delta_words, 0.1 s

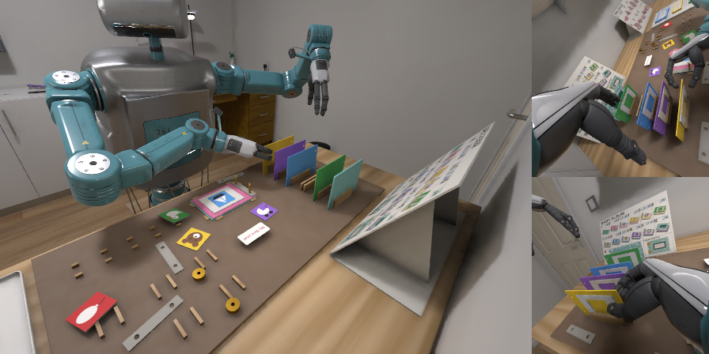R 8 335 718, 64 46 62, 71 -2 -71, 24, tips 15 27 124, 21 66 125, 4 66 125. L 165 200 790, 0 100 0, -9 0 100, 96, tips 15 12 123, 21 -106 124, 4 -106 125. Base. Camera 1230, 2 52 86, 100 -4 0

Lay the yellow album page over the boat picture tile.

R right 0 close 4t500503500i500497500m500496500 L right 0 B500500500
